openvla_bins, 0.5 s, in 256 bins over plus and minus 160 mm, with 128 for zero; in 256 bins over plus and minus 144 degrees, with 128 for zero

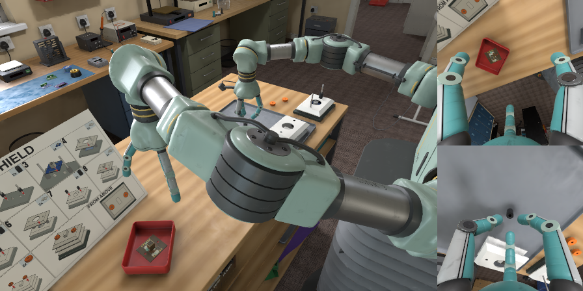R 106 -115 1084, 5 78 63, 64 -50 57, 31, tips 0 -24 146, 21 12 147, -20 12 146. L -124 58 634, 5 78 62, 54 -55 64, 142, tips 0 82 147, 71 -41 147, -71 -41 147. Base. Camera 655, -5 -78 -62

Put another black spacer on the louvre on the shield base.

127 147 143 128 128 128 56 128 128 128 128 128 128 128 128 128 128 128 128 128 128 128 255 128 128 128 128 128 128 128 128 128 128 128 128
